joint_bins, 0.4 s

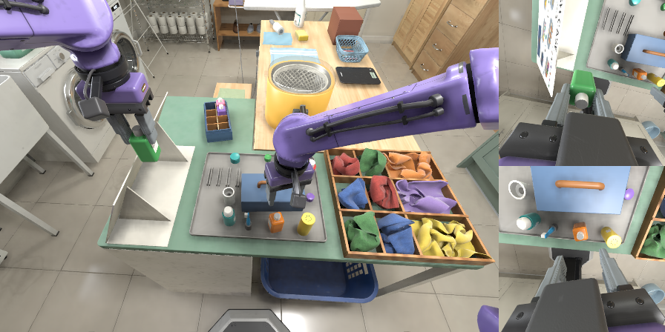R joints 143 15 38 117 -30 -58 61, 414 -84 205, 0 0 -100, 24 -97 0, 56. L joints 168 24 21 106 -3 -86 52, 452 221 381, 1 0 -100, 1 -100 0, 38. Torso joints 790. Base. Head 0 52. Camera 125 1 699, 62 0 -79, 0 -100 0

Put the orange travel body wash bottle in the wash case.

105 110 116 123 106 158 130 153 127 127 127 127 130 126 126 77 128 128 128 128 128 128
